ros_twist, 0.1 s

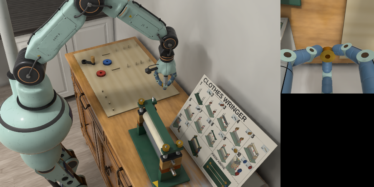R 528 -167 159, 2 3 -100, 49 87 4, 19, tips 0 -18 145, 16 9 146, -15 8 145. Base. Camera -50 -1070 1061, 33 67 -67, 90 -44 1

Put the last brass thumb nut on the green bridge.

twist: {linear: {x: -0.168, y: -0.141, z: 0.157}, angular: {x: 0.04, y: 0.12, z: 1.60}}
gripper: {position: 0.004}
thumb: {thumb_x: 0.000, thumb_y: 0.000, thumb_z: 0.000}
index: {index_x: 0.000, index_y: 0.000, index_z: 0.000}
middle: {middle_x: 0.008, middle_y: 0.013, middle_z: 0.005}
cmd_vel: {linear: {x: 0.000, y: 0.000}, angular: {z: 0.00}}
